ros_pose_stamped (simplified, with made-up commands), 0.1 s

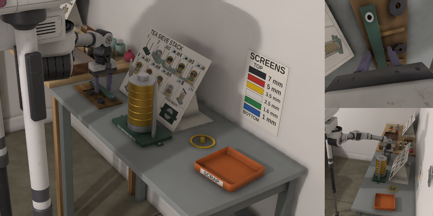R 680 460 28, 0 0 -100, -100 5 0, 46. Base. Camera -329 -1234 959, 55 70 -46, 80 -60 5
pose: {position: {x: 0.6803, y: 0.4599, z: 0.0282}, orientation: {x: 0.689, y: -0.725, z: 0.000, w: 0.003}}
gripper: {position: 0.0462}
base: {forward: 0.0000, left: 0.0000, turn_left: 0.000}

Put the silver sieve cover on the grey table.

pose: {position: {x: 0.6802, y: 0.4599, z: 0.0382}, orientation: {x: 0.689, y: -0.725, z: 0.000, w: 0.003}}
